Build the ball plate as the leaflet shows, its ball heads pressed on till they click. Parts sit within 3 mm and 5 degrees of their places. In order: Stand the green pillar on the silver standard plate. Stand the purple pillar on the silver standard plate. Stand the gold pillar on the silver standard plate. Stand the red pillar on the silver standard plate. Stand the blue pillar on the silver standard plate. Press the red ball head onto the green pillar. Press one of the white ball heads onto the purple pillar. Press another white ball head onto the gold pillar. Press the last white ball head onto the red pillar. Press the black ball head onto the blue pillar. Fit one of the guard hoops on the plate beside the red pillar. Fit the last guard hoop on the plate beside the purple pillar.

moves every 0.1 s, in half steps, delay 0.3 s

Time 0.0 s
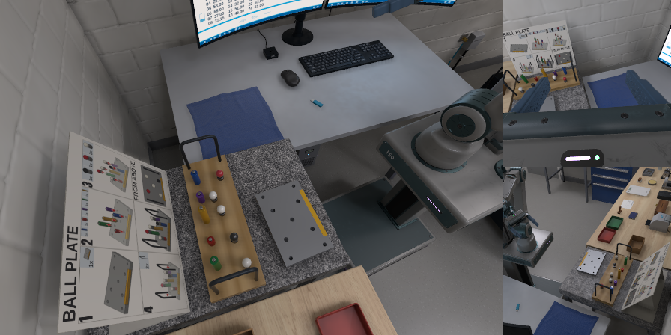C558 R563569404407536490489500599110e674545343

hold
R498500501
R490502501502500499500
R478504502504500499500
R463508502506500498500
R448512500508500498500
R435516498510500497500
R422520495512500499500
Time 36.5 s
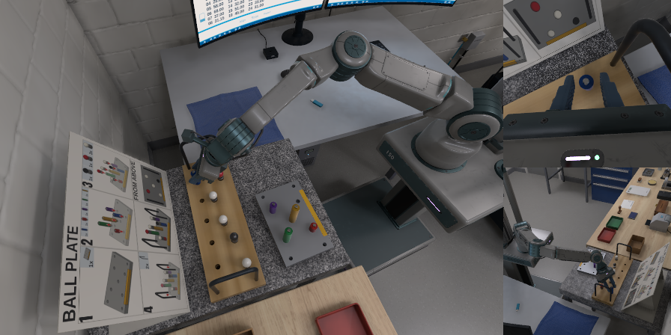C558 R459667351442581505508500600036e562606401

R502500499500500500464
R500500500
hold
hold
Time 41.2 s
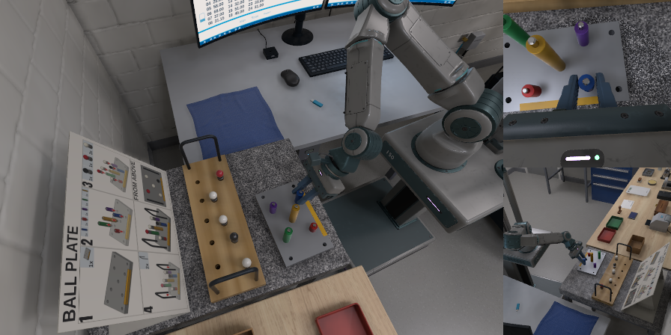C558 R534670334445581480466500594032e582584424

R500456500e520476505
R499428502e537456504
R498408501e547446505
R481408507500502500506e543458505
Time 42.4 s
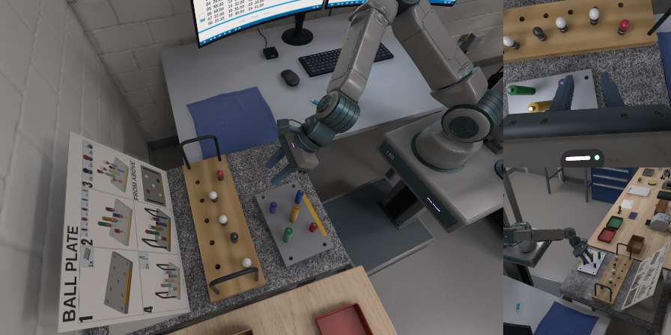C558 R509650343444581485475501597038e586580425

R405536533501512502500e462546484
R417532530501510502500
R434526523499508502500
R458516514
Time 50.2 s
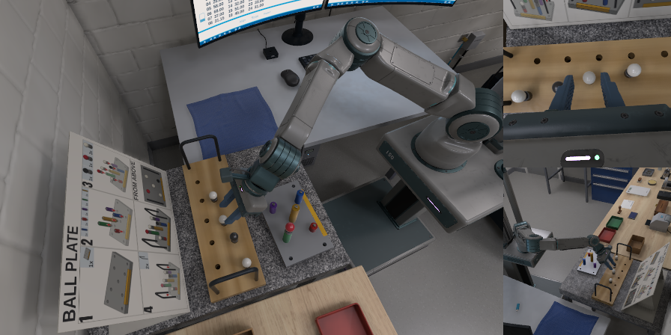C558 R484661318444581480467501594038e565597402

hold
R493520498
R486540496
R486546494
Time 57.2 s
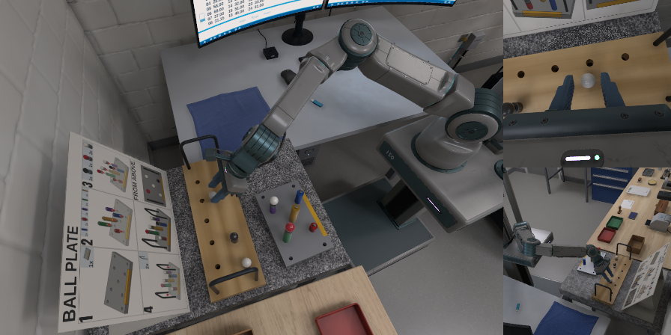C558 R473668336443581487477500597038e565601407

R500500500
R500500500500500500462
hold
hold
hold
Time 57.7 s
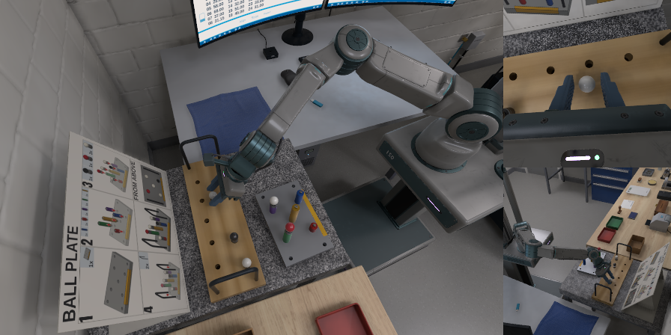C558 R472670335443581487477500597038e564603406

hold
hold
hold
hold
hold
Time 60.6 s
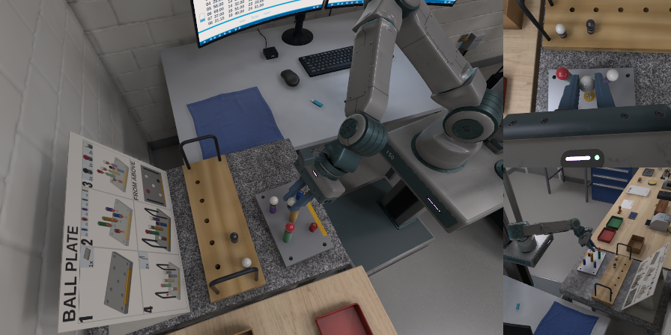C558 R525645318447581475458501591021e583575414

R507510502
R502510501
R502514499
R500518500
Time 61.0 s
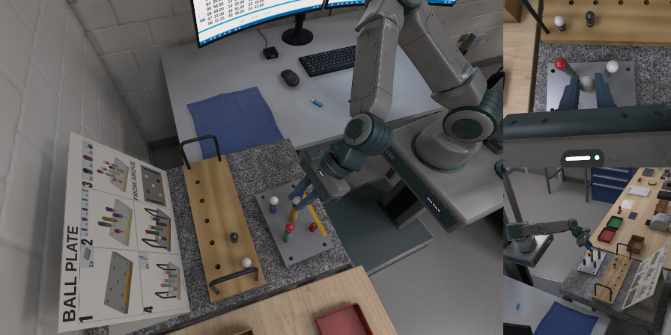C558 R528647320447581475458501591021e584575415

R500520500
R500524500
R500522500
hold
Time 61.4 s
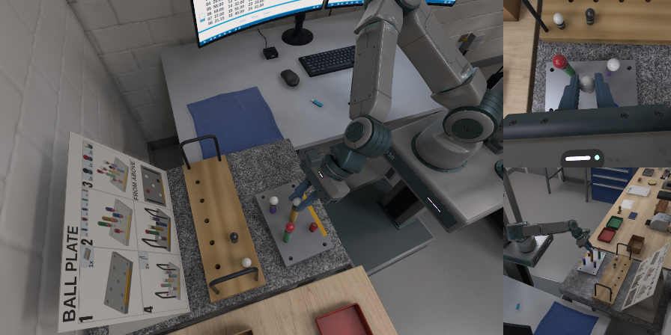C558 R529649320447581475458501591021e583575415

hold
R498508501
R498502501501500498513
hold
R500500500
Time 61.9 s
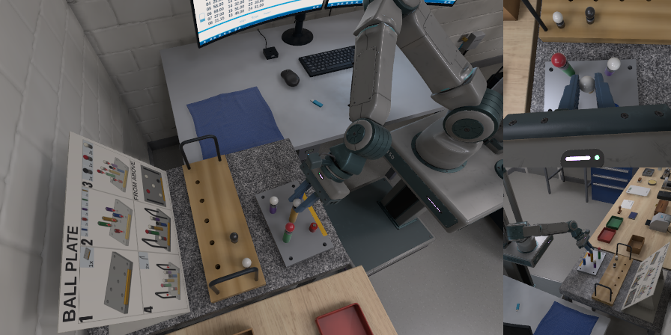C558 R529650320446580475458500591021e583576415

hold
R500494500
R500474500
R498452499e514486504
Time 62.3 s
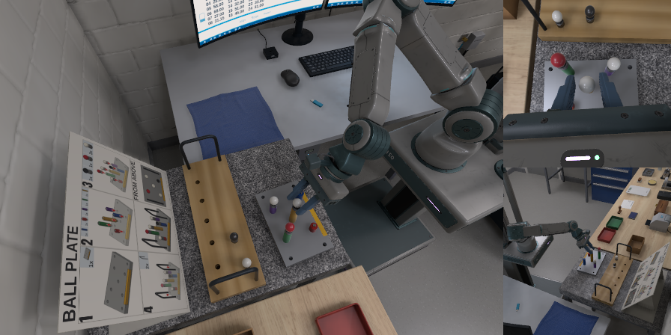C558 R529650320447581475458500591034e583576414

R491432490e512486499
R479430479500500500494
R464468460502496499500
R449514444501494498500
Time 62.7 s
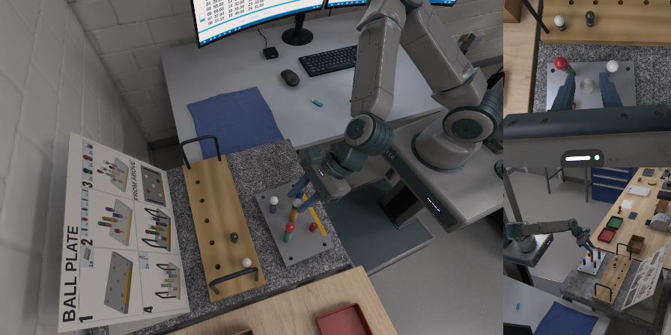C558 R528643319447581475458500591034e585573415

R441548440501494498500e439544445
R444558443499494498500e441550446
R449560444500496500500e447552446
R447562444500496500500
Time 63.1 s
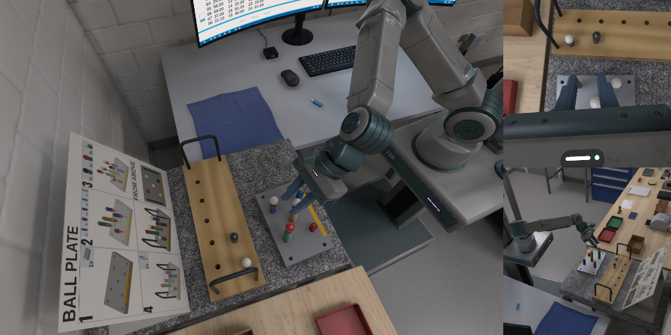C558 R519639310449582474456500590028e577577405

R447562444500496500500
R450558450500496500500
R461546459500496500500
R473534470
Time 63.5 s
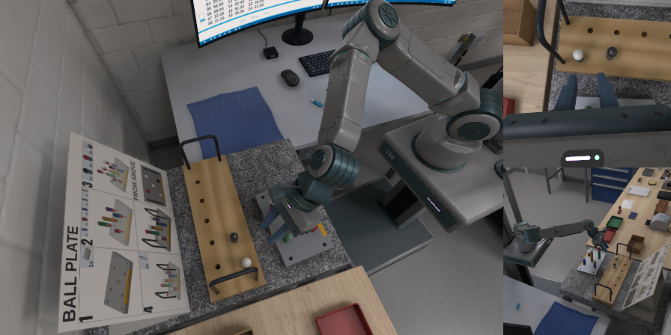C558 R508652298451583473453500588028e567588393

R485518485
hold
R500500500
hold
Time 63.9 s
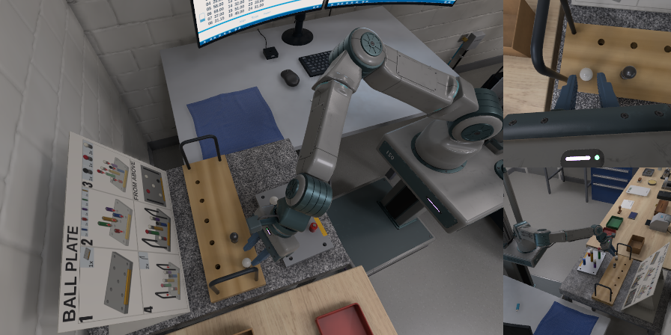C558 R500661290452583472451500587028e563595386

R499504498
R495520495
R488536493e487530491
R485542492
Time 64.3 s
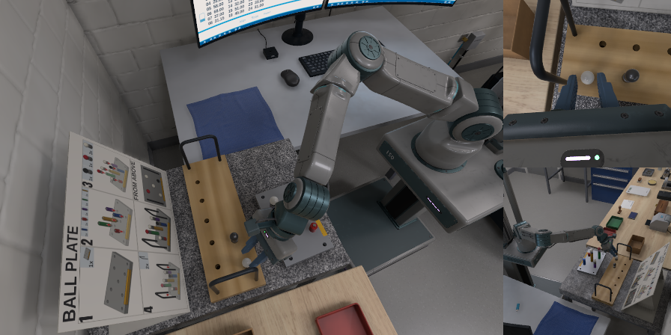C558 R500662290451583472451500587028e562595386

R488536493
R495520497
hold
R500500500
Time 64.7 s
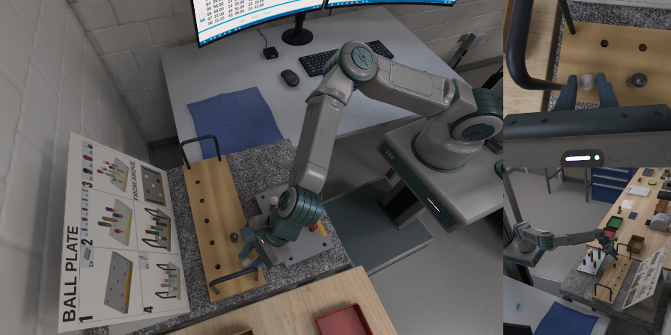C558 R498669289451583472451500587028e560601383

R500500500500500500472
R500500500
hold
hold
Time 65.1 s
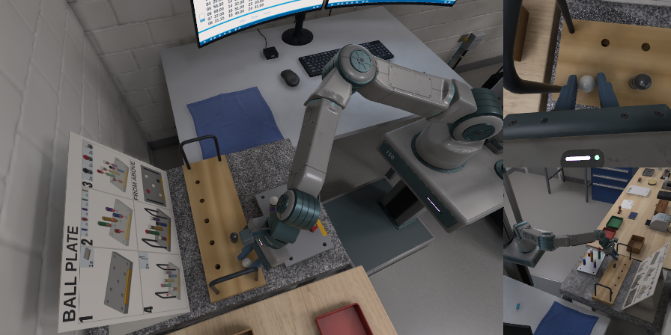C558 R497670289451583472451500587022e560601383

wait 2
R500486500
R502470499
R507446504
R517428510
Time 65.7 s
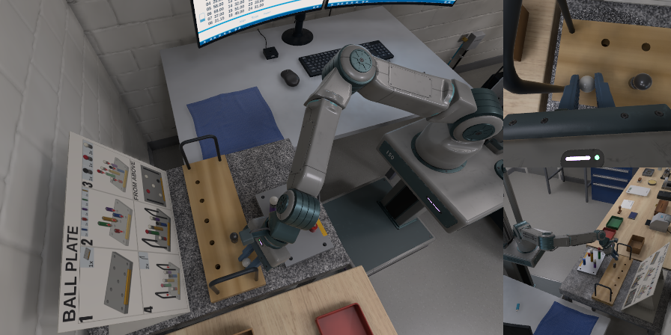C558 R497670289451583472451500587021e560601383

R530414519e524450526
R542414525e528448534
R557424532e535444542
R569436537e539444549
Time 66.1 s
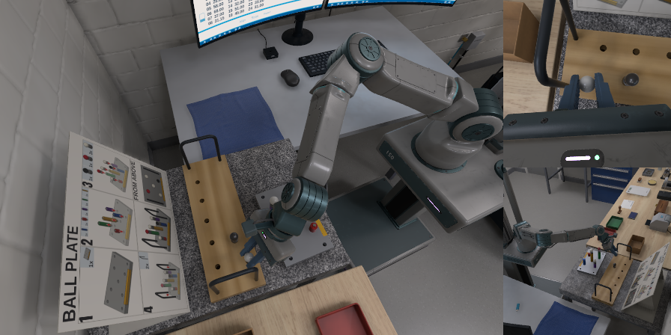C558 R501656291451583472451500587021e564592387

R579452544500498500500e542448555
R584464547e547452557
R588474548e551456556
R588482548e550462552
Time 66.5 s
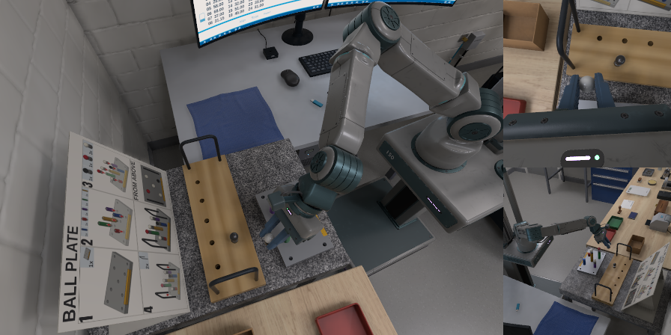C558 R515641298451582472450500587021e572580397

R579514544
R564548536
R539578520
R517590508e473530499
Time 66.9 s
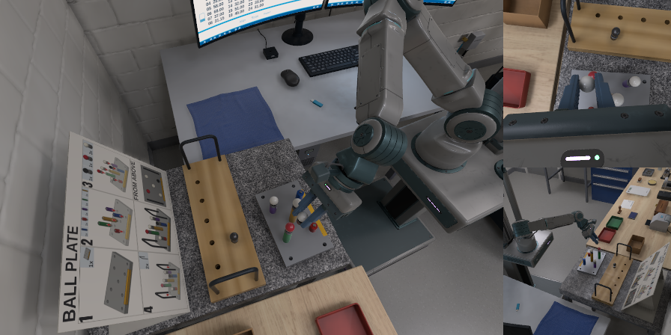C558 R533639308451582472450500587021e582572408

R504580501
R500558500
R502530499500498500500
hold
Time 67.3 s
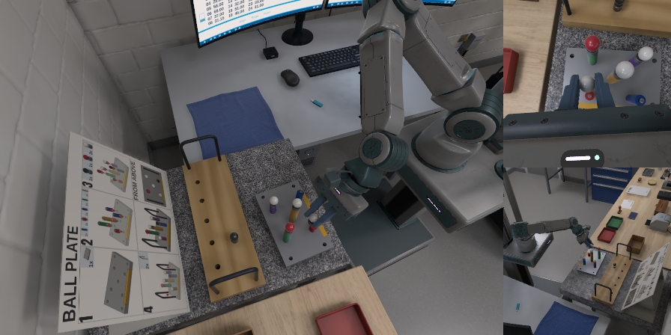C558 R538656310452583472450501587021e579577409

hold
hold
hold
hold
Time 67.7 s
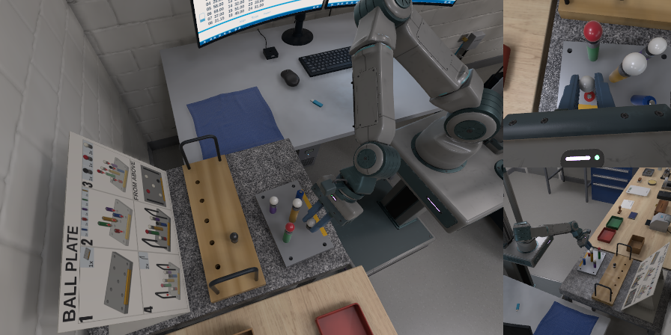C558 R538660310452583471449501586021e577578408

R510504506
R520510511
R520510513
R515510510
R509510504
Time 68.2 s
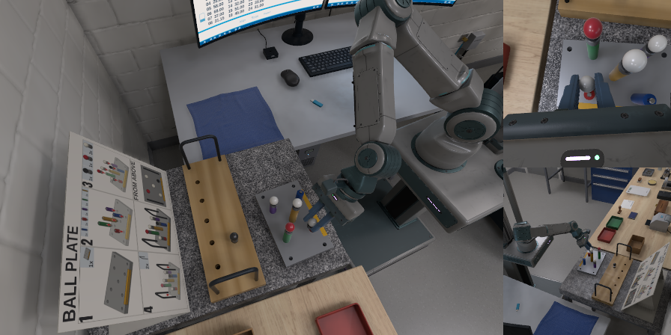C558 R540661311452583471449500586021e578578409

R504510501
R500514500
R500518500
R500520500e487518499
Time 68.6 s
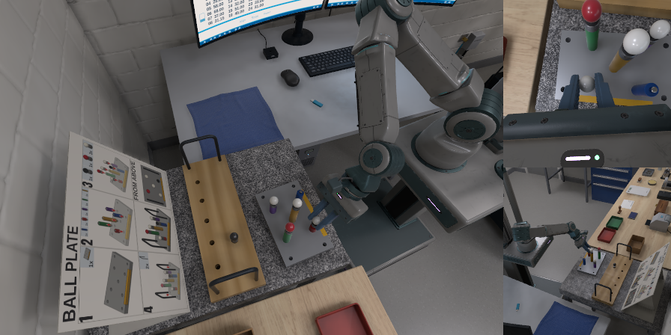C558 R542663313452583471449500586021e578578409

R500524500
R500522500
hold
hold
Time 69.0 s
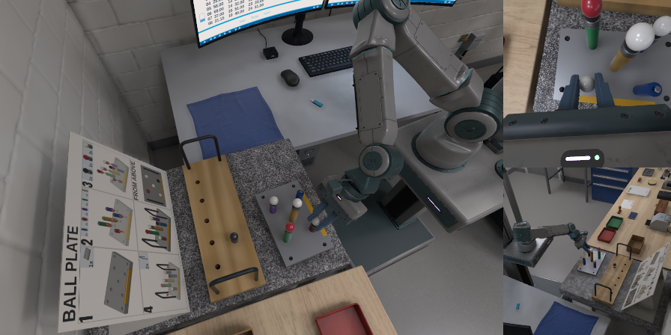C558 R542665313451582471449500586021e576581409

R500508500
R500502500501500498513
hold
R500500500
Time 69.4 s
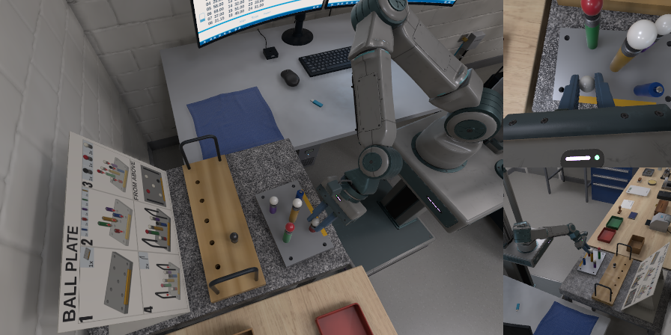C558 R542665313451582471449500586021e576581409

hold
R500494500
R500472500
R500446500
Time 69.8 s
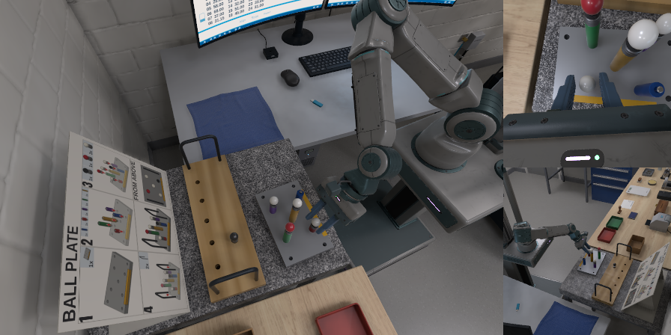C558 R542665313452583471449500586034e576580409

R500422500e537462512
R500406500e540464516
R498400501e539466514
R489404499500502500504e529472508
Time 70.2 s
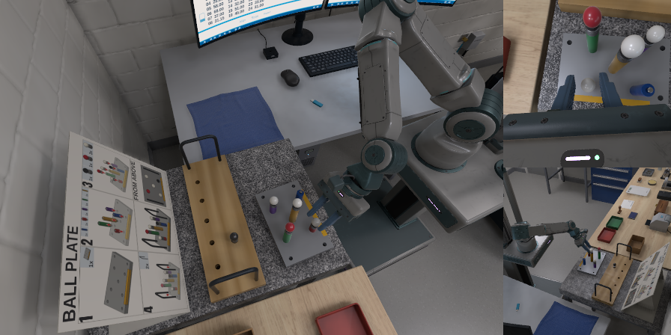C558 R542655312451582471449500586034e582575411

R459432495
R431468490499504498500
R413512487499506498500
R413540487500506500500
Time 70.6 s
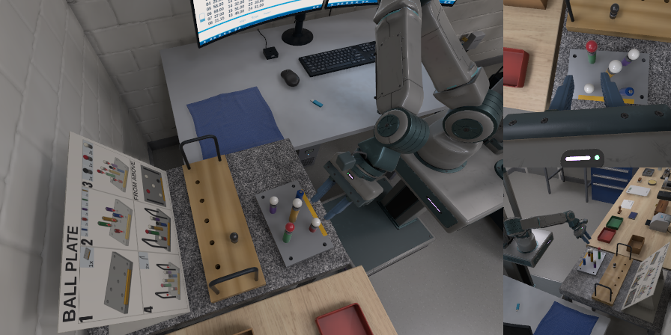C558 R539636312451582471450500587038e587569412

R413556487501506502500e450546469
R414558489501506502500e450552469
R414560489500506500500e451552468
R414558489500506500500e455552467
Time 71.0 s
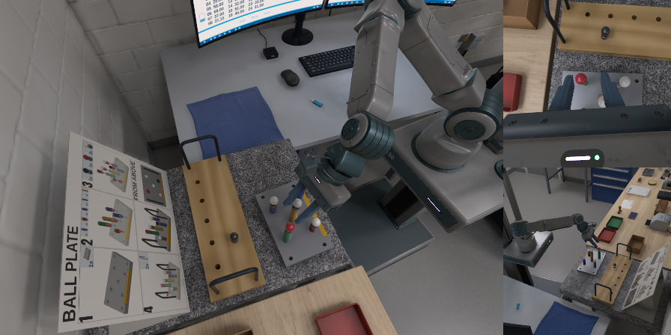C558 R521642310451583474454501589038e578576406

R416556488501506502500e457554466
R420554489501506502500
R435544491
R453534495501504502500
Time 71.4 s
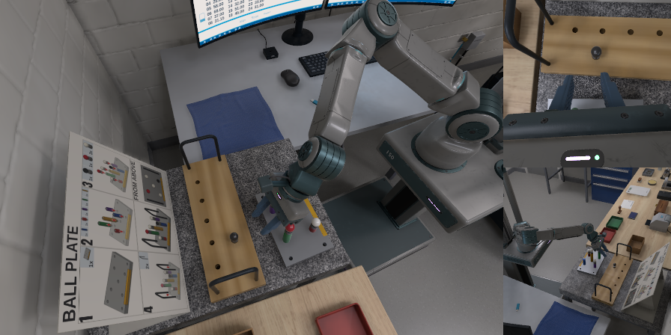C558 R502654308450583476457500590038e568588399

R474518497
hold
R500500500498500501500
hold
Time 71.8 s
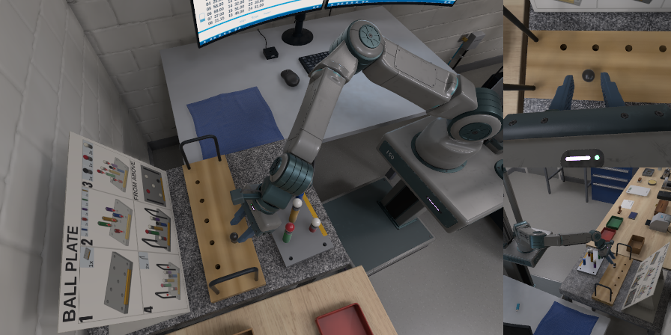C558 R492661306449583478460500592038e564594394

hold
R493520498
R488538495
R486546494
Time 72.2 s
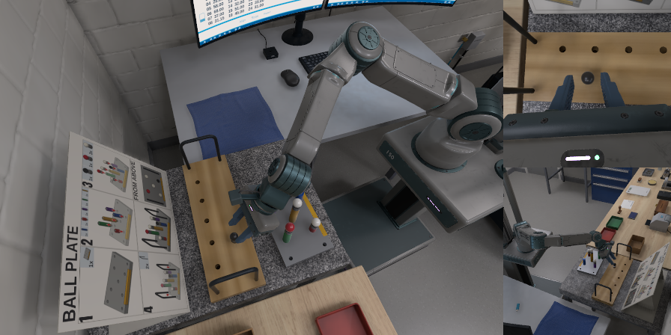C558 R492661306449583477460500592038e564594394

R488538495
R493522498
hold
hold
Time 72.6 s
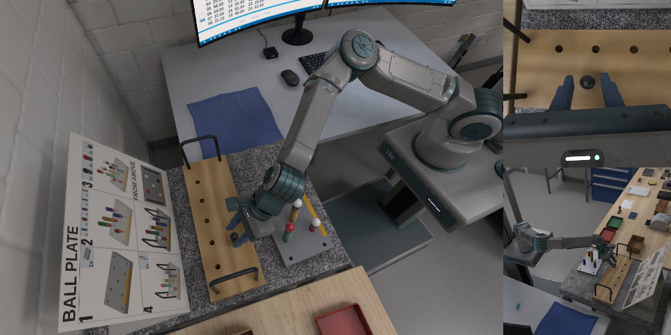C558 R489670305449583477460500592038e562599392

R502498499500500500462
hold
R500500500
hold
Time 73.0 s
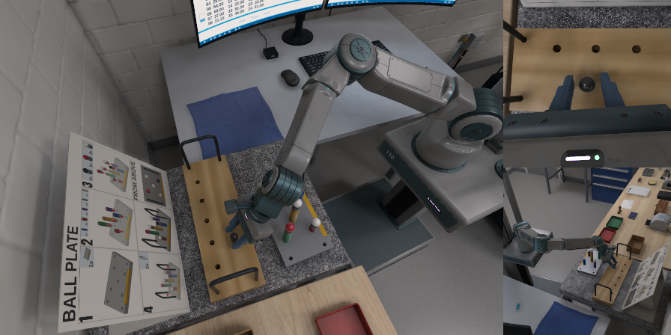C558 R489670305449583477460500592022e561600392

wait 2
R500486500
R502472501e504494507
R519452509
R537438521
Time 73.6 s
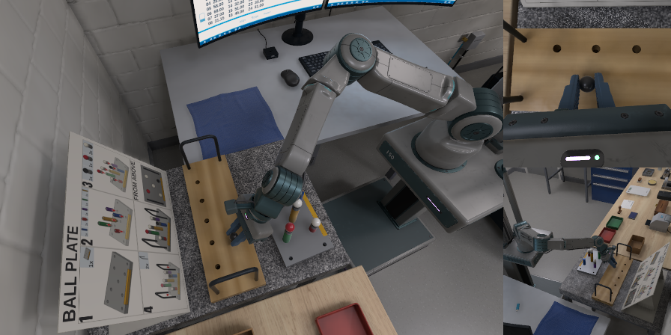C558 R489670305449583477460500592021e562599392

R553430533
R563432540500502500500
R569440547500504500500e548442553
R575448552501504498500e553446556
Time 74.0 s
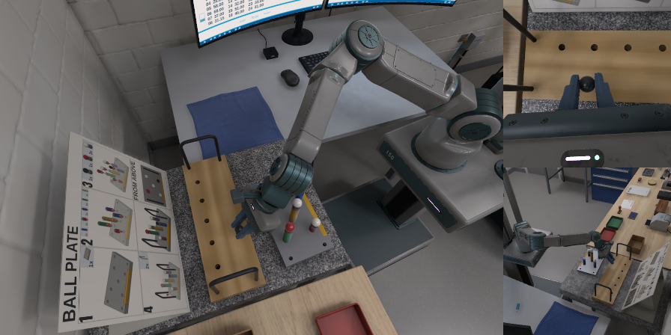C558 R496658309449583477460500592021e566591398

R575452554501504498500e557448555
R575452554500504500500e563448553
R576456555500506500500e567452554
R576470555
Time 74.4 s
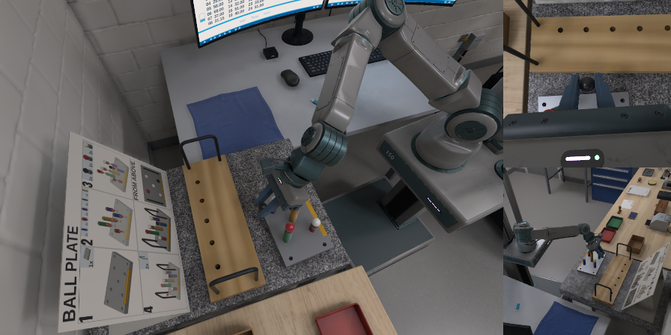C558 R511646319448583479462500593021e578579409

R563512547501504498500
R547554533
R523566516e493516512
R508556506
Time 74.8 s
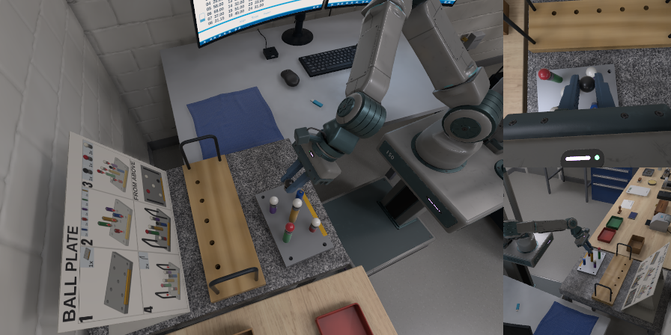C558 R526641330447583481466500594021e591570419

R502532499
hold
hold
hold
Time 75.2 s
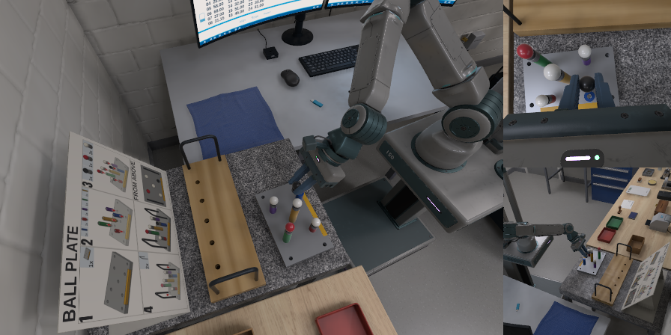C558 R529652332448583481466500594021e589573421

R510504506
R522508511
R524508510
R517508508
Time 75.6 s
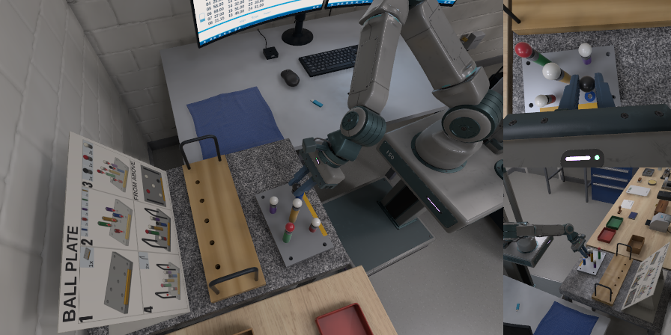C558 R530653332448583481466500594021e589573421

R507510504
R502512501
R500514500
R500518500
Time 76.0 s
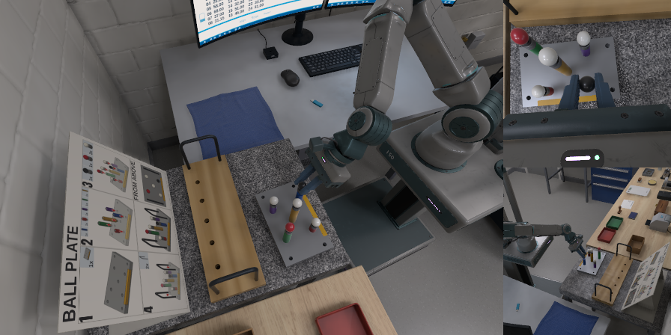C558 R534654334448583481466500594021e591572422

R500520500
R500524500
R500520500499500498500
hold
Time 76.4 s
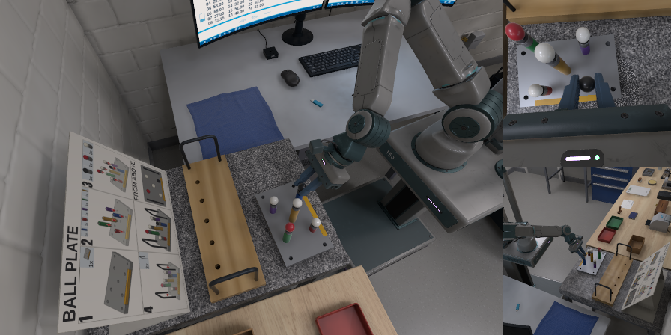C558 R534657334447583481466500594021e590573422

R500514500
hold
R500512500
R500506500
R500502500501500498513
R500500500
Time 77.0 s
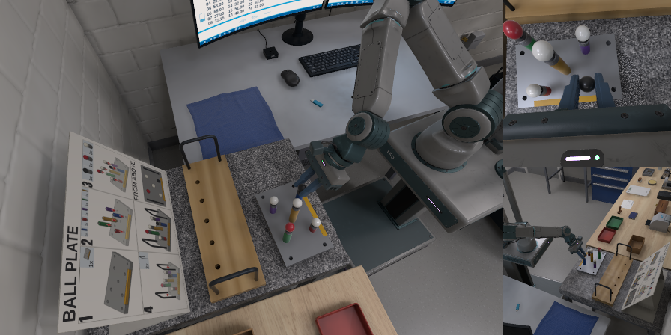C558 R534658334447582480466500594021e589574422

hold
hold
R500494500e499504504
R500472500
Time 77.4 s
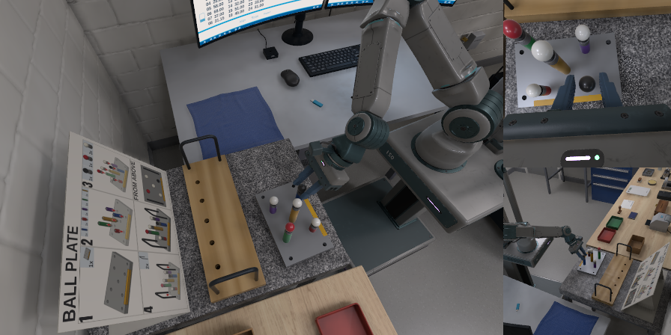C558 R534658334447583481466500594034e589573422

R498444499
R490420488e526472495
R480414474500500500530e513478486
R460432453e483488463
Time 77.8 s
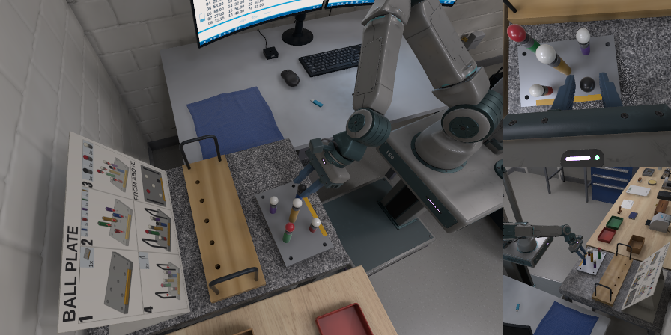C558 R534652334447583481466500594034e592571422

R442458433499502502500e458500439
R432482420e444512426
R431494418499502502500e440522421
R431500418499502502500e440528421
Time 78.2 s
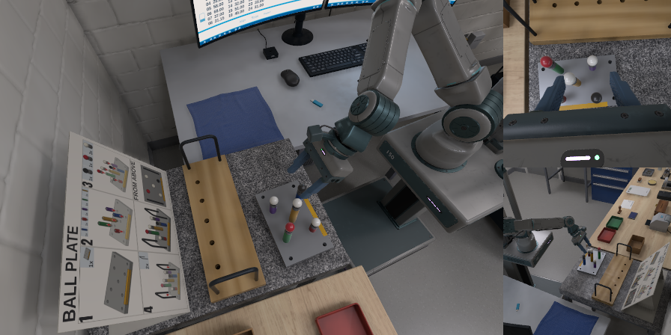C558 R526637325447583481466500594064e589569415

R429502418499502504500e444532418
R427502419499502504500e449536417
R430502420e453540416
R430502420499502502500e459542414
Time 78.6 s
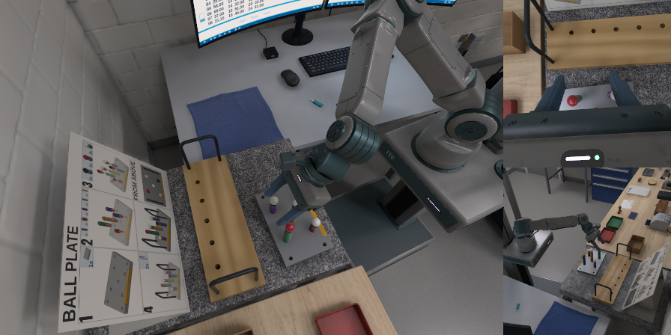C558 R511637307446582481467500595064e577574398

R433502423e465542412
R445502437499502504500e475536426
R460500453
R477500477
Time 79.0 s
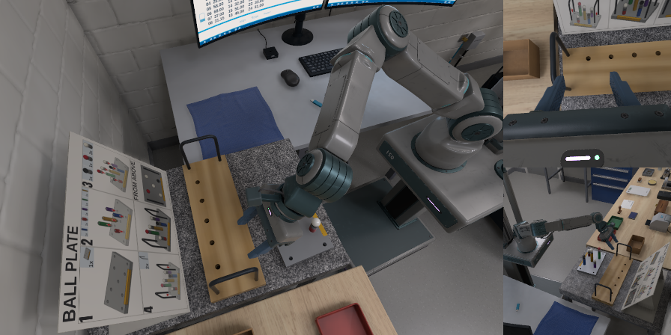C558 R496637291445581481469500595064e568583380

hold
hold
R500500500
R501502496500500500462
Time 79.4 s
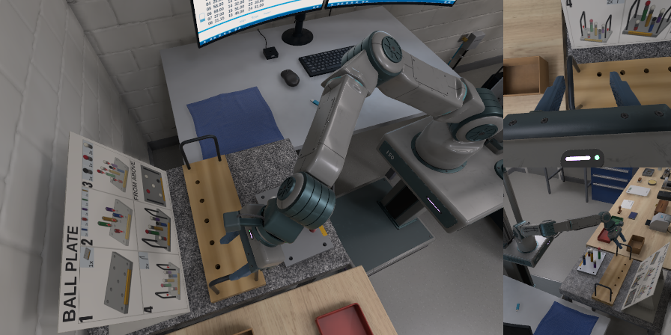C558 R490637284443580482469500595064e566587372

R501508483
R500516471
R500526465
R501532468
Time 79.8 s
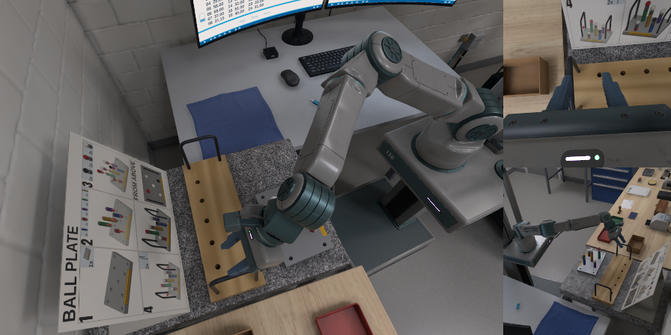C558 R490638283443580482469500595026e566587371

R501532481
R500528492
R499516498
hold
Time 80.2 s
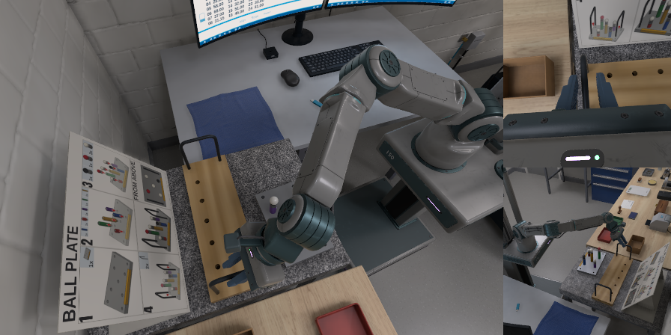C558 R491644277443580482469500595026e564591365

hold
R500500500500500500474
hold
hold
hold
